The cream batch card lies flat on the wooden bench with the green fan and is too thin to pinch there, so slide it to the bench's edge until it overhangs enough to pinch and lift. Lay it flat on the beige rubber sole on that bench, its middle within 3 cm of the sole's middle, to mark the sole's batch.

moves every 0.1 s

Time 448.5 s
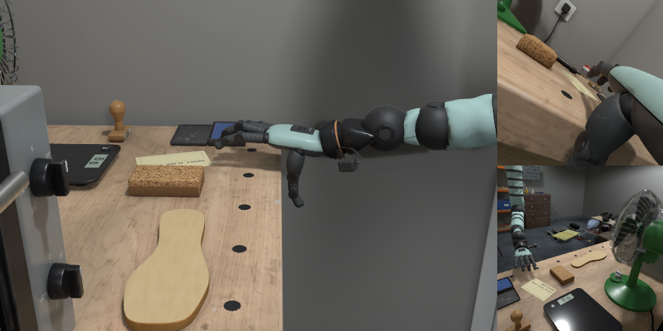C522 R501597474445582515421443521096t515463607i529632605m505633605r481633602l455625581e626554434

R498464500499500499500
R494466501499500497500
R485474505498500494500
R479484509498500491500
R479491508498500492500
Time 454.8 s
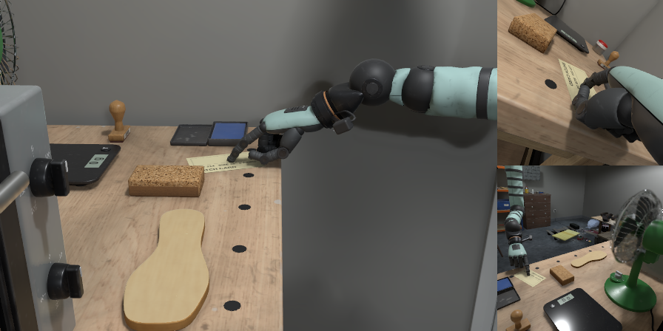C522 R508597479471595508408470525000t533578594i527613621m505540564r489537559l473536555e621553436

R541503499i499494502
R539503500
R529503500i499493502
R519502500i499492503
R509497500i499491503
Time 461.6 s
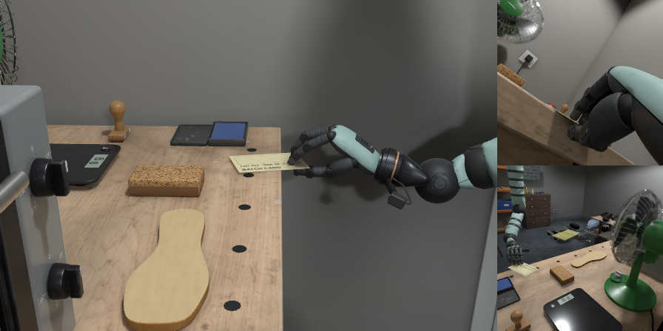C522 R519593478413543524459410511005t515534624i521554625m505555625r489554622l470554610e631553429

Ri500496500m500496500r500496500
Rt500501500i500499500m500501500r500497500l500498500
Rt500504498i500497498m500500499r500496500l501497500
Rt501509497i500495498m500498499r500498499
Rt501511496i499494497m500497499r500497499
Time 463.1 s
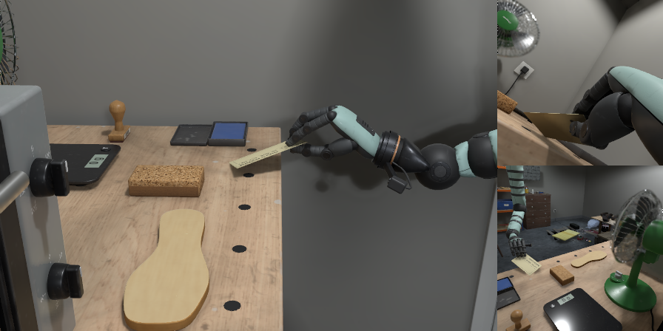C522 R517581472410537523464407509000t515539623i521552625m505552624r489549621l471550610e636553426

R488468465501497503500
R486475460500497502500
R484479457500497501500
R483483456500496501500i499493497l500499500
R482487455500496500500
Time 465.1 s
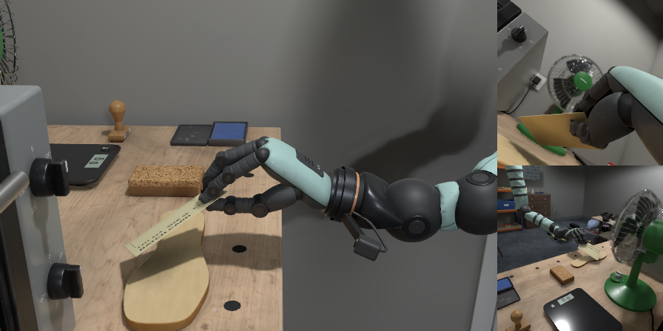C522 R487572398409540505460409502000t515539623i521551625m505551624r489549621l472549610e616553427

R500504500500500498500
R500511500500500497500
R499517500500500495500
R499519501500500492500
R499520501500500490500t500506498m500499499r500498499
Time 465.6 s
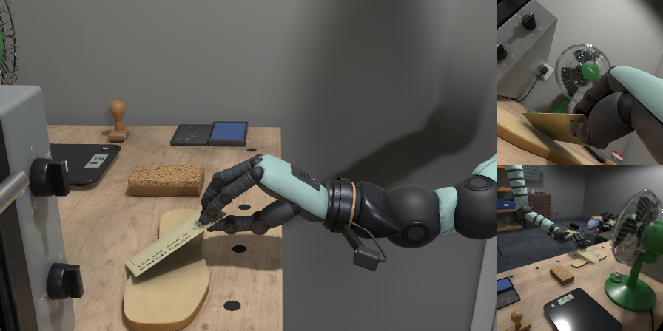C522 R487579398412548505452412502000t515539623i521551625m505551624r489549621l472549610e615553427

R499519501499500488500
R499516500499500488500t500503499i500497499m500499500r500499500
R500512500500500489500t500501500i500501500m500500501r500501500
R500508500500500492500t500501499m500501500l500501500
R500505500500500495500r500501500
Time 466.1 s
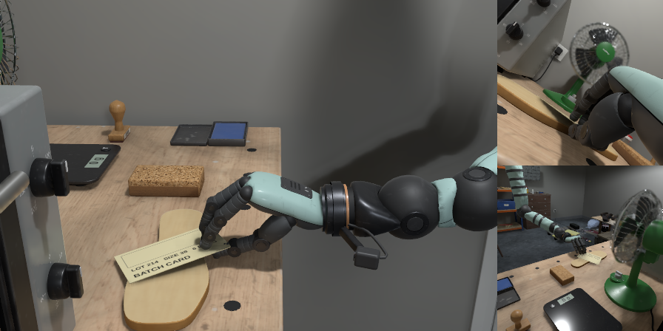C522 R487587398423564504436423503004t515535624i521554626m505554625r489551621l472549610e616553427

R499503501500500497500t501502499i500500499m500500499r500501500l500502500
Rm500500499r500502500l500502500
Rt501498500i500504500m500504500r499506500l499505500
R500500500t501492500i501512500m500512500r499512500l498510500
Rt500490500i501514499m500512500r499509500l497512500
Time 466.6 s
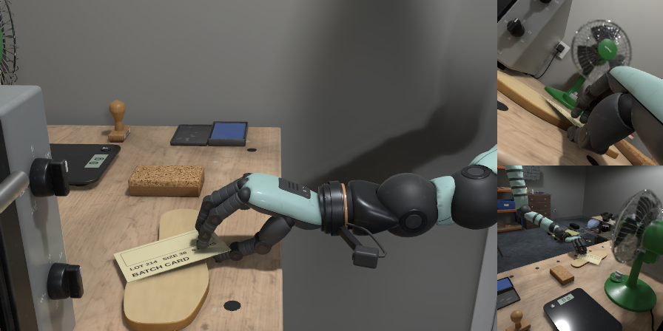C522 R487588399425566504434425503017t516530624i522562625m505562625r488560621l470557610e615553427

Rt500494501i501508500m500507501r499509500l498508500
Ri500501501m500501501l499507500
R501501499t499497501i500498501r500503500
Rt499496501
hold
Rt500495501
Rt500494501
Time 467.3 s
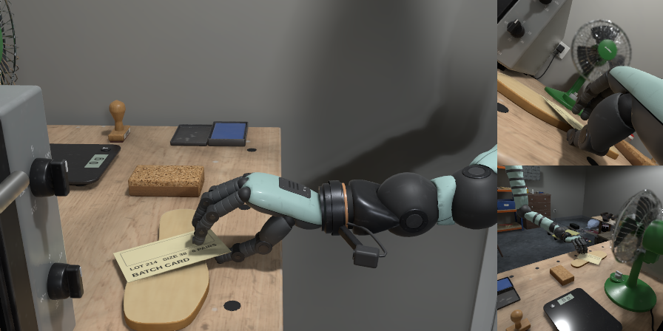C522 R487588398425566504434425503022t515529624i522565626m505566625r488566621l468566610e616553427

R501501500
R506501500
R511501499t500493501
R517501499t500494501
R520501499t500491501i500502500m500502500r500502500l500502500
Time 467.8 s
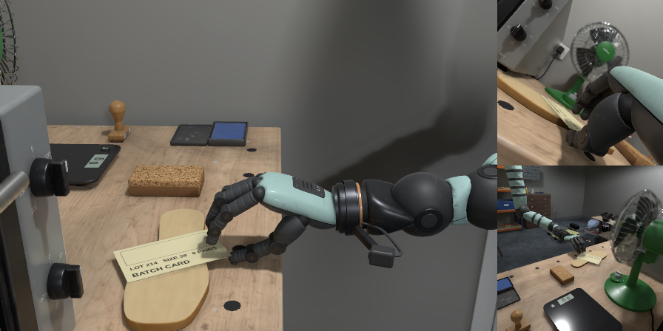C522 R491587398425566504434425503023t515527624i522565626m505566625r488566621l468566610e619553429

R523499500t500491501
R526495499t500490501l500502500
R529487499t500487500i500504500m500504500r500504500l499504500
R529478499t500492500i500502500m500502500r500502500l500502500
R524470500t500498500i500504500m500504500r500504500l499504500
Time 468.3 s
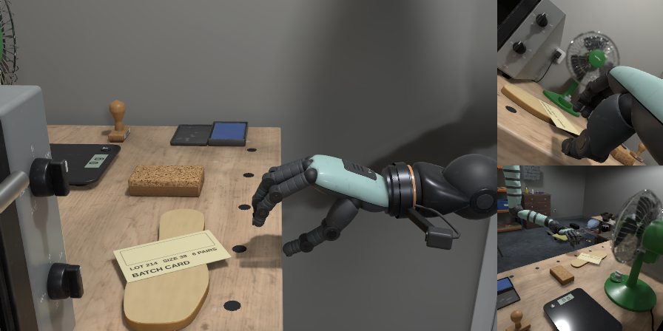C522 R506582397425566504434425503040t515515625i522570626m505570625r487570621l467570610e629553436

R519468500t500500499i501507500m500507500r499506500l499507500
R512473500t500497500i501509500m500509500r499509500l498509500
R507481500t500498500
R503491500t500499500
Rt500501500
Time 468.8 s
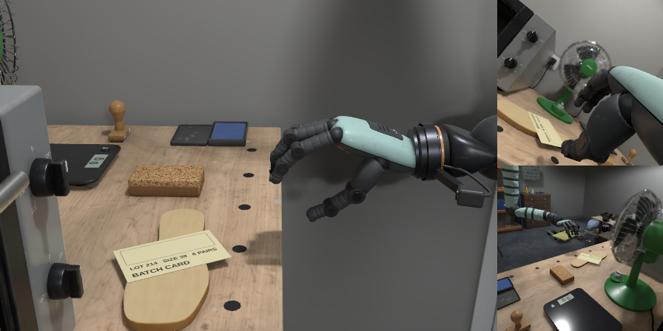C522 R512570397425566504434425503051t515513625i523579626m505579626r486579621l465580610e634553440

hold
hold
hold
hold
hold
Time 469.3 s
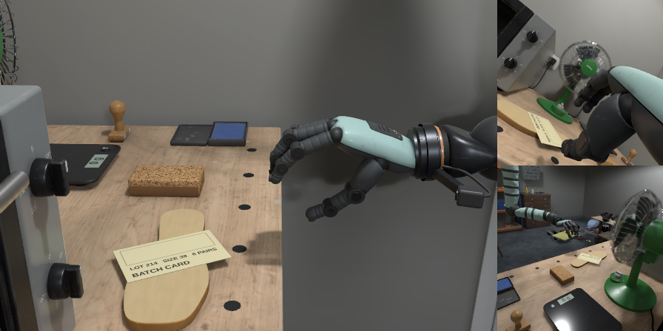C522 R512570397425566504434425503050t515514625i523579626m505579626r486579621l465580610e634553440

hold
hold
hold
hold
hold
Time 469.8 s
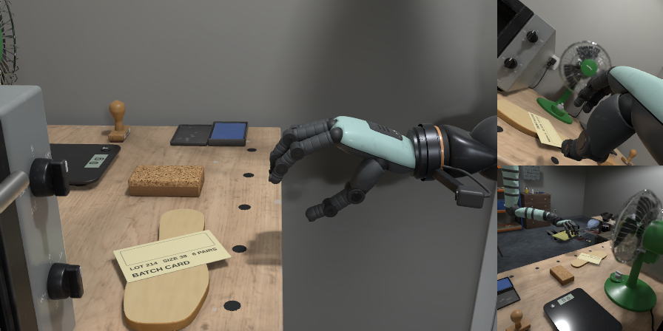C522 R512570397425566504434425503050t515514625i523579626m505579626r486579621l465580610e634553440

done
